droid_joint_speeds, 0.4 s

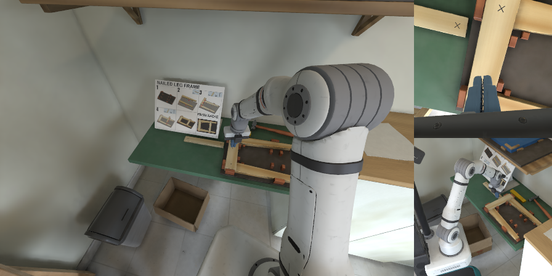R joints -36 27 107 0 39 2, 490 313 929, 9 6 -99, 56 -83 0, 2. Torso joints 477. Base. Head 29 47. Camera -7 189 1508, 60 33 -73, 49 -87 0

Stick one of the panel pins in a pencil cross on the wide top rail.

[-0.09, -0.18, 0.46, 0.00, -0.29, -0.04, 1.00, 0.000, 0.000, 0.000, 0.000, 0.00, 0.00]
